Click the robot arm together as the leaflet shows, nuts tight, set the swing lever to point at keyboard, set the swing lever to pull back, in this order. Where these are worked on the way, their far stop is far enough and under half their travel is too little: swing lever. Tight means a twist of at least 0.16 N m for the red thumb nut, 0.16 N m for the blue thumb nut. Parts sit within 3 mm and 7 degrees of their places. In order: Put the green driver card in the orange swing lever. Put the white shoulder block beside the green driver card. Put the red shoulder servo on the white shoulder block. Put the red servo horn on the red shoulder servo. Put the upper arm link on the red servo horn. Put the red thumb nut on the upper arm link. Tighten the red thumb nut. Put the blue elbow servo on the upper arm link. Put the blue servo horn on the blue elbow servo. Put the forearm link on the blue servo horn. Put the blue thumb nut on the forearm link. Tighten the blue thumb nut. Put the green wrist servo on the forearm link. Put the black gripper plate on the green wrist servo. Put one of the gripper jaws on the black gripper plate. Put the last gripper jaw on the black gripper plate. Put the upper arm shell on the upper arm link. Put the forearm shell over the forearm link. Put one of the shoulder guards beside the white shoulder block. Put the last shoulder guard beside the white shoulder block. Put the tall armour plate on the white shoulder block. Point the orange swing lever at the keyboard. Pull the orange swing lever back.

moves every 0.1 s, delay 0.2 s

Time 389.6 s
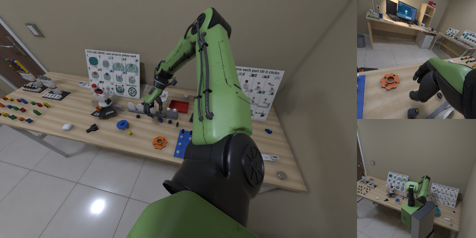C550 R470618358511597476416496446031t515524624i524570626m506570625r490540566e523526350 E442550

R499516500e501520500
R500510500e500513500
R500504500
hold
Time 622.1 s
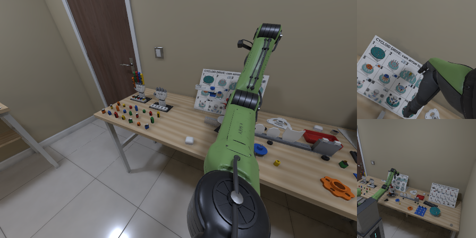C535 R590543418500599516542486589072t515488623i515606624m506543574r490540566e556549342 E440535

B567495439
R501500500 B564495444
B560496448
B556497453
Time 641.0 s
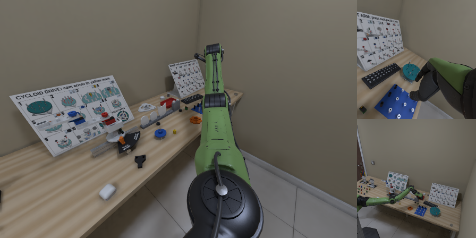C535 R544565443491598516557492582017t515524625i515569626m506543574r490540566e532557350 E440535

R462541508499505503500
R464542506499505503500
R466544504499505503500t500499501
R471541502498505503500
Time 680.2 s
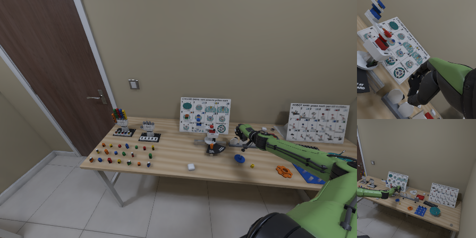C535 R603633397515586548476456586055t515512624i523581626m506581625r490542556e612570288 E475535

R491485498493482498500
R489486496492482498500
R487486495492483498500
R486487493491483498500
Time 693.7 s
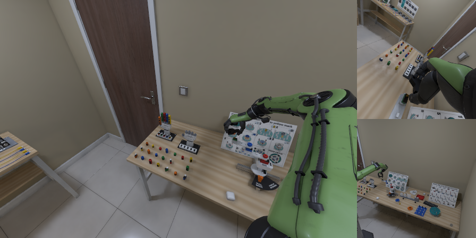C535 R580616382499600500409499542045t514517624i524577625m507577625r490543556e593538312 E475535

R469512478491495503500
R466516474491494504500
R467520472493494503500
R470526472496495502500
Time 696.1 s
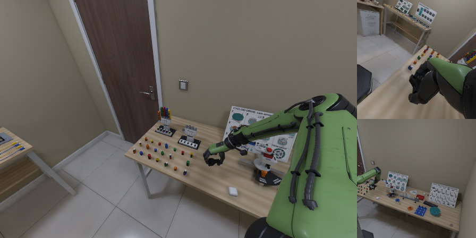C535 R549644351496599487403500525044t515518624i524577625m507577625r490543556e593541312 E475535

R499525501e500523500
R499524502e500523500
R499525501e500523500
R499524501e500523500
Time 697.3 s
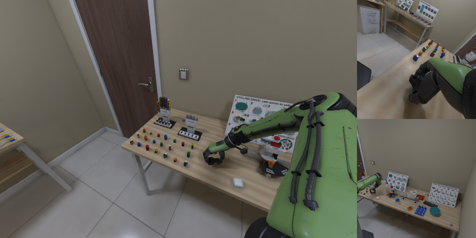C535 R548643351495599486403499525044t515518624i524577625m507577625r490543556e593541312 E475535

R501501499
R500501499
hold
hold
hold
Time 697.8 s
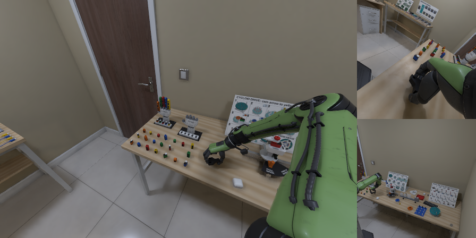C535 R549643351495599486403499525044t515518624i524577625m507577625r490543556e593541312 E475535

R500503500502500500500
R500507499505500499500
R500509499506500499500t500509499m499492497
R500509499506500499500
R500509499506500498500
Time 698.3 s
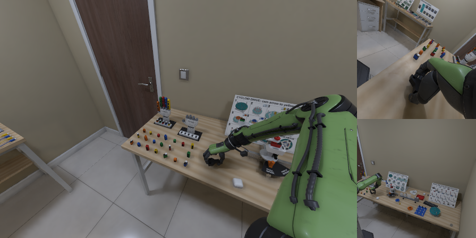C535 R549646351496600492403498525044t515517624i524577625m507577625r490543556e594542311 E475535

R500508499506500498500
R500504499504500498500
R500501499t500508500i500495500m500495499
Rt500502500i500498500m500498500
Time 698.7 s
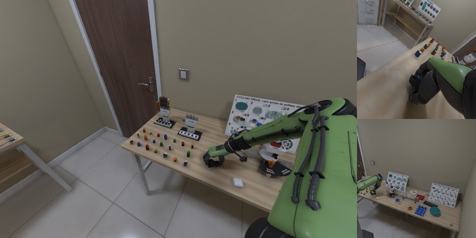C535 R549649351499600499403499525045t515517624i523576625m506577624r490543556e596544310 E475535

Rt500499500i500501500m500501500
Rt500498500i500502500m500502500
Rt500498500i500503500m500503500
Rt500496500i500504500m500504500
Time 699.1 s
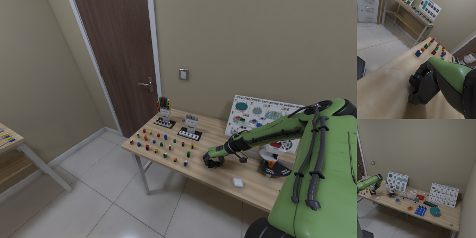C535 R549649351499600500403499525049t515515624i524578625m506579625r490543556e596544310 E475535

Rt500487500i500512500m500511500r500498504
Rt500482500i500518500m500517500r500497506
Rm500514500r500497507
Rr500499505
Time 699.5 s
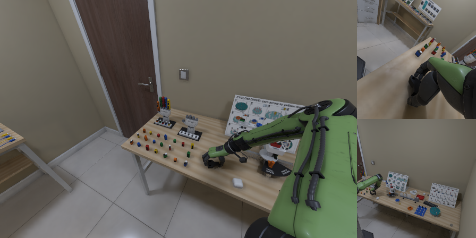C535 R549649351499600500403499525074t515502624i524591626m506590625r490541559e596544310 E475535

Rr500500504
hold
hold
hold
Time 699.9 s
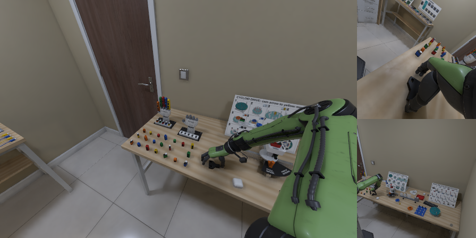C535 R549649351499600500403499525088t515495624i524598626m506598625r490540566e596544310 E475535

R500491502494499503500
R500482504490500505500
R500481508496503507500
R499485511505508509500
R498490512511510509500
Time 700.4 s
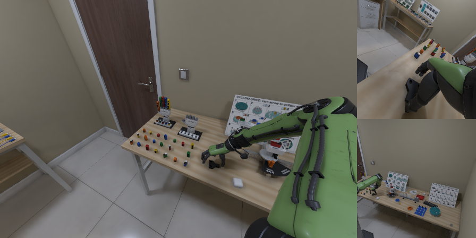C535 R549644352494599491403497525088t515495624i524598625m506598625r490540566e596542310 E475535

R497494513513511509500
R495495513514511508500
R493495513514511507500
R491493513514511507500
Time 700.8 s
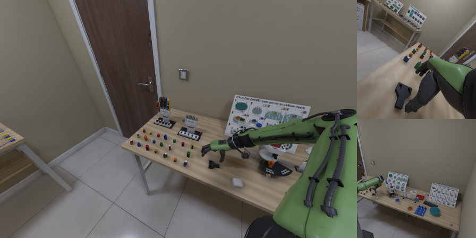C535 R547640358481598508409480537088t515495624i524598625m506598625r490540566e606551300 E475535

R490492513513512507500
R489492513513512508500
R487491512512513508500
R485489512511513508500
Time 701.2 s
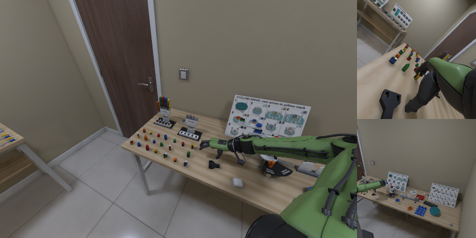C535 R543637364475592530419463546088t515495624i524598625m506598625r490540566e612564290 E475535

R483486512511513508500
R480484512511513509500
R478483511510514509500
R476480510509515510500
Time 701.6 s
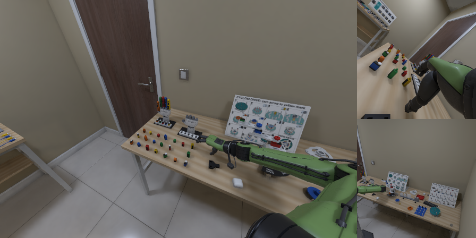C535 R537632370472583549434447552088t515495624i524598625m506598625r490540566e612582282 E475535

R473476509507514510500e473557491
R468471507506514511500
R466469506504513512500
R466466503503511512500
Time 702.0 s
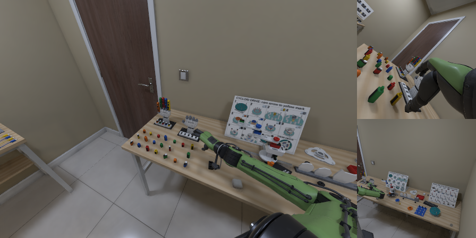C535 R527623374473572564454432557088t515495624i524598625m506598625r490540566e601606278 E475535

R469469500502509510500
R480480499501505506500
R492492500
hold
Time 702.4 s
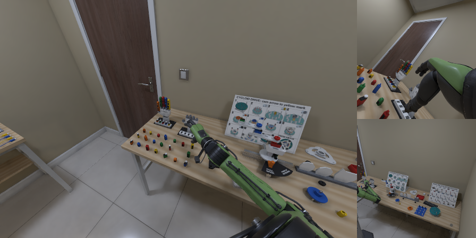C535 R514609375472566570474425560088t515495624i524598625m506598625r490540566e584622280 E475535

hold
hold
hold
Rm500499500
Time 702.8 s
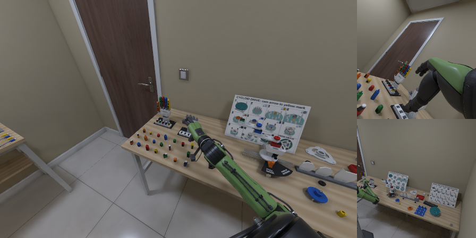C535 R513608375472565570475424560088t515495624i524598625m506598625r490540566e583623280 E475535

Rt500498500i497502500m499488499
Rt500496500i494505499m498460483
Rt500494499i493506498m499453464
Rt501495499i495505499m501465455
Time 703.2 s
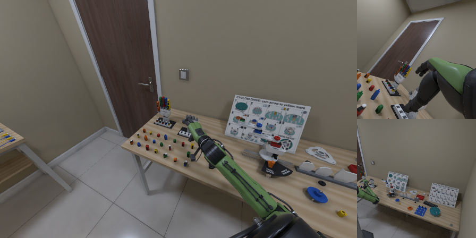C535 R513608375472565570475424560086t515494624i522600625m506589624r490540566e583623280 E475535

hold
Ri499501500
Rm501499495
hold
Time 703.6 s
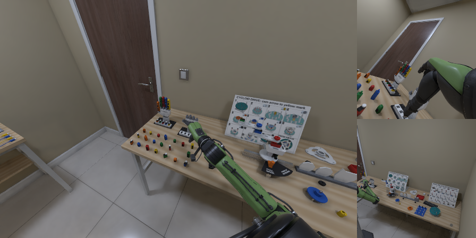C535 R513608375472565570475424560072t515488623i516606623m506544578r490540566e583623280 E475535

hold
B497500498
B488500491
B475500482
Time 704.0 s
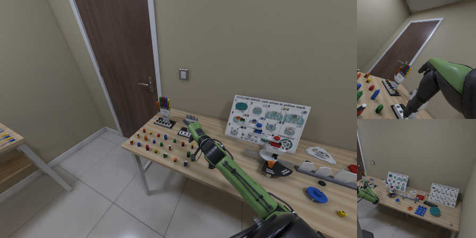C535 R513608375472565570475424560072t515488623i515606624m507544574r490540566e583623279 E475535

B461501472
R502497496 B450502464
R502498497 B442502459
B437502457
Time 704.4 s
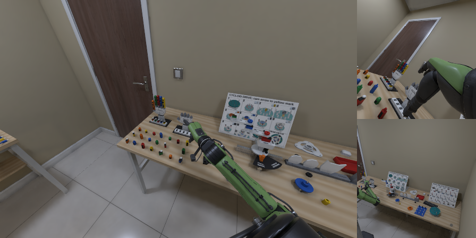C535 R513609375472566570475425561072t515488623i515606624m507544574r490540566e585622275 E475535

B435503455
B436503454
B440502458
B448502465
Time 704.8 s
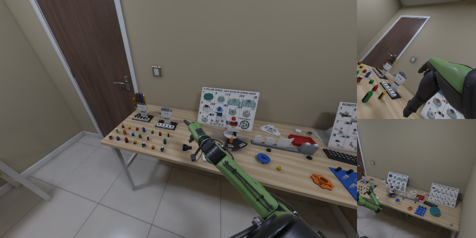C535 R513608375472566570475424560072t515488623i515606624m507544574r490540566e586622275 E475535

R498501502 B457501470
B470501479
B483500488
R497502502 B495500491
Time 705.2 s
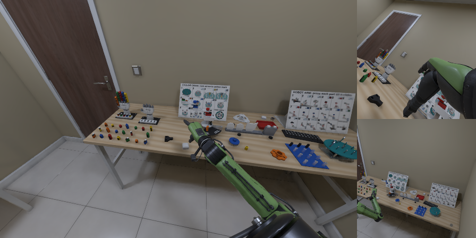C535 R513608375472565570475424560072t515488623i515606624m507544574r490540566e584622279 E475535

B500500484
B501500474
R502499499 B500500472
hold
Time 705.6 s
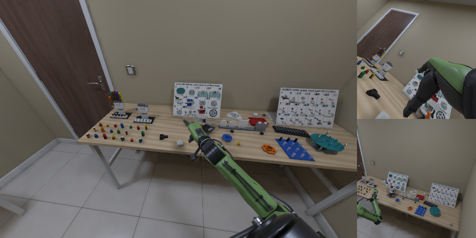C535 R513609375472566570475425560072t515488623i515606624m507544574r490540566e584623278 E475535

R499500500
hold
hold
hold
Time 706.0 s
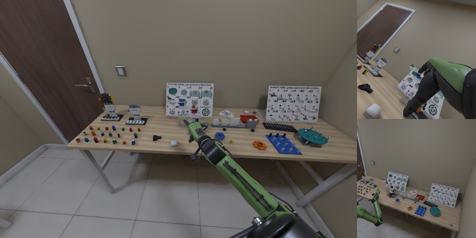C535 R513608375472565570475424560072t515488623i515606624m507544574r490540566e583623280 E475535

hold
R500502500
R499509500e500509500
R500517500e500517500
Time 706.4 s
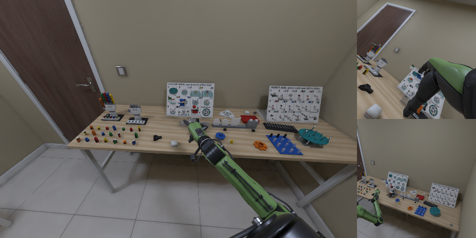C535 R513608375472565570475424560072t515488623i515606624m507544574r490540566e583623280 E475535

R500520500e501521501
R500516500e501517501
R500509499e501510500
hold
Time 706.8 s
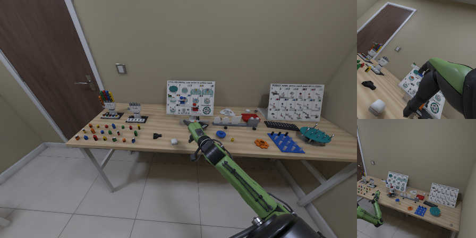C535 R513609375472565570475424560072t515488623i515606624m507544574r490540566e583624279 E475535

R500500500
hold
hold
R504505513498504500500t500501500i500499500
R509510527495509501500t500510502i500491502
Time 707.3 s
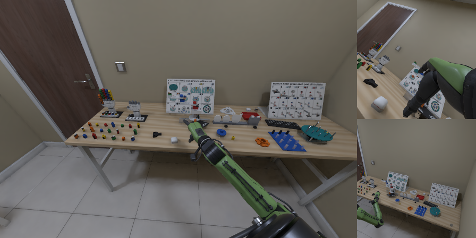C535 R513608375472565570475424560072t515488623i515606624m507544574r490540566e583623280 E475535

R511516538492512502500t499513501i499488501
R510520543490513502500t499514501i499485501
R507521543489513502500t500511500i500488500
R502522541487511502500t500511500i500488500
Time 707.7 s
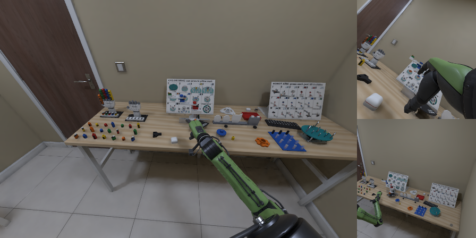C535 R517614387479571568484429569055t515499625i515594625m507544574r490540566e572626286 E475535

R494523537485510502500t500512500i500489500
R487523533484508503500t500511500i500488500
R479521528484506503500t500509500i500490500
R471519523483503502500t500508500i500495500
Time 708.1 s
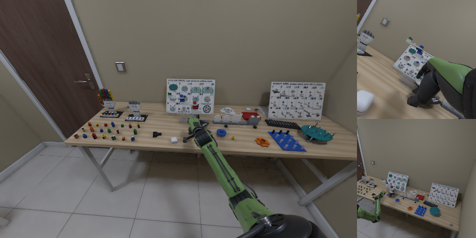C535 R516624403487582555498444583033t515513625i515579625m507544574r490540566e554626297 E475535

R462516517482500502500t500500499i500497500
R456512512483498502500t501505499i501491499m500500498r500500499
R452508506484497502500t500501500i500498500m499500500r500500501
R450504501484495501500t500506499i500496499m499500500r500500499
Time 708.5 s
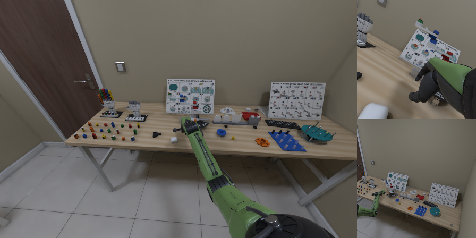C535 R502632410485593533503467594022t515520624i515571625m507544574r490540566e534619308 E475535

R449500497485494500500t500501500i500504500m500500501r500500501
R450497494487493500500
R456495491489493499500
R464496490491493499500
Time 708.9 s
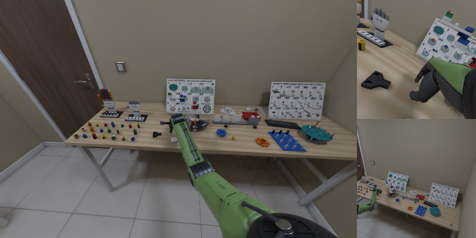C535 R482634410482598511496488599017t515524624i516569625m506544574r490540566e518608315 E475535

R476502493494495499500
R487509496
R495508498
hold
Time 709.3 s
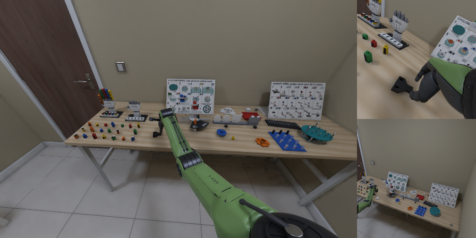C535 R469634406484599498487500599019t515524624i516571625m506544574r490540566e511602318 E475535

hold
hold
R500506501
R501511502500501500500
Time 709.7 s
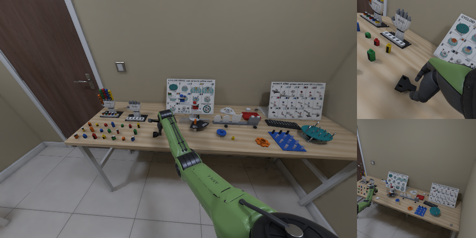C535 R468635406483599498487500599019t515524624i516571625m506544574r490540566e511602317 E475535

R501514502
R501513501
R500508500
hold
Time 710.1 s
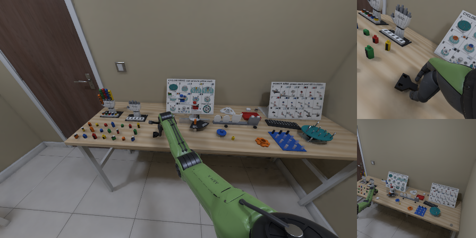C535 R468640406483598498488500599019t515524624i516571625m506544574r490540566e511603317 E475535

R500502500500500500500t500502500i500498500r500500499
Rt500507499i500494499m500500498r500500497
Rt501510498i501491498m500500497
Rt501511498i501491498m500500497r500500497
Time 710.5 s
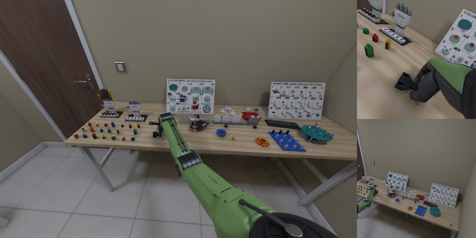C535 R468641407483598498488500599016t515525624i516568625m506544573r490540565e511603317 E475535

Rt500508499i500493499m500500497r500500497
Ri500495499m500500497r500500497
Rt500506499i501494499m500500497r500500497
Rt500507498i501493498m500500497r500501497
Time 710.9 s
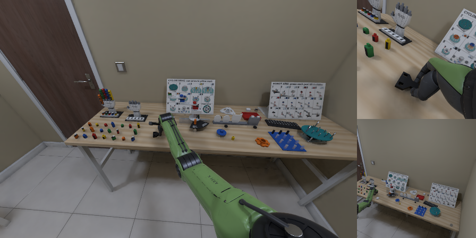C535 R468641406483598498488500599005t516533623i516562624m507544569r490540561e511603317 E475535

Rm500500497r500501497
Rt500508498m500500497
Ri501493498m500500497r500501498
Rm500501498
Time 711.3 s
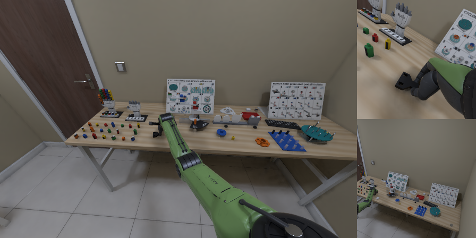C535 R468641406483598498488500599005t516533623i516562624m507544565r490541557e511603317 E475535

R500500500r500501499
R500490500
R501478502
R506463507500502500500t500504499i500496499r500501500
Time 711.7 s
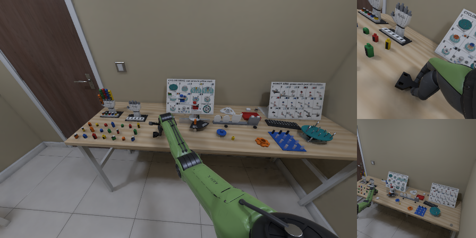C535 R468640406483598498488500599005t516533623i516562624m507545563r490542556e511603317 E475535

R512453512500503499500t500501500i500499500r500500501
R517448516501504499500m500500502r500499502
R519448516501504499500i500498500r500499502
R520448514500504499500m500500503
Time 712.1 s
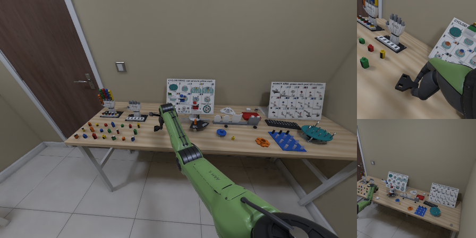C535 R473622411483599499491499600007t515532624i516563624m507545564r490542557e512595322 E475535

R521447511500505500500r500500501
R522448509500505500500t500503499i500496499
R522448507500505500500
R523447505500505500500r500500501
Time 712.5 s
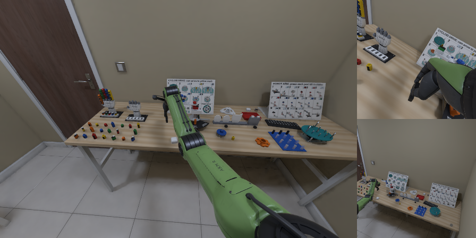C535 R481600416484599500498499600006t515532624i515562625m507544566r490542559e514582328 E475535

R523448503500505501500
R523451501500505501500t500503500
R521458499499504501500
R513474499
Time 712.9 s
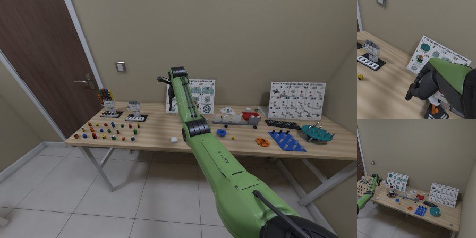C535 R490579417482598502505499600006t515532624i515562625m507544566r490542559e518569332 E475535

R505490499
hold
hold
hold
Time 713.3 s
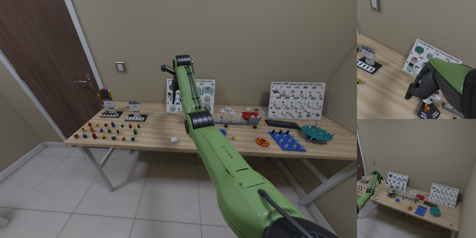C535 R494572417482598501507500600006t515532624i515562625m507544566r490542559e519565333 E475535

hold
R500500500
hold
hold
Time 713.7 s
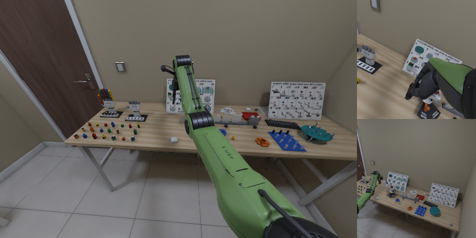C535 R494572417482598501507500600006t515532624i515562625m507544566r490542559e519565333 E475535

R490513500501499500500
R478527499501497500500
R469539498500496500500t500504499i501495499
R466541497501495501500i500496499
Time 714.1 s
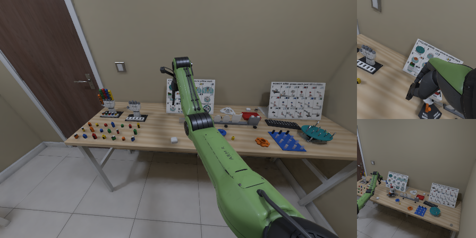C535 R490578417482598501505500600006t515532624i515562625m507544566r490542559e517569332 E475535

R465544494501495501500
R466544492500495501500i501496499
R466544490500495502500
R467544488500495502500
